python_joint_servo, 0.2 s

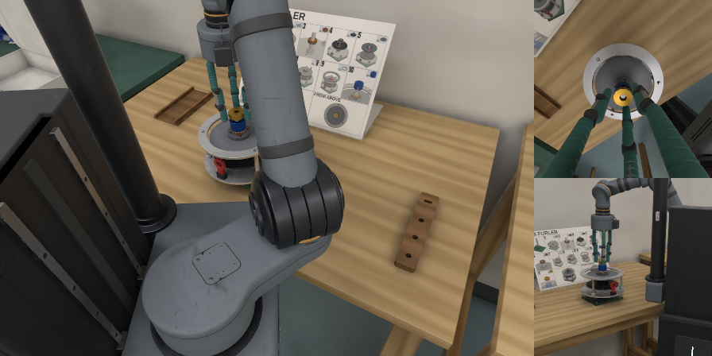R joints -36 -72 24 85 -24 83 -158, 67 458 181, 0 1 -100, 89 -46 0, 44. Torso joints 696. Base. Camera 174 -219 631, -5 71 -70, 100 1 -6
arm.servo_j([-0.636, -1.252, 0.420, 1.492, -0.418, 1.447, -2.759])
arm.gripper.move(0.044)
torso.move(0.696)
base.move(0.000, 0.000, 0.000)

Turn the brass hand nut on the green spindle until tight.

arm.servo_j([-0.637, -1.251, 0.422, 1.490, -0.419, 1.448, -2.759])
arm.gripper.move(0.005)
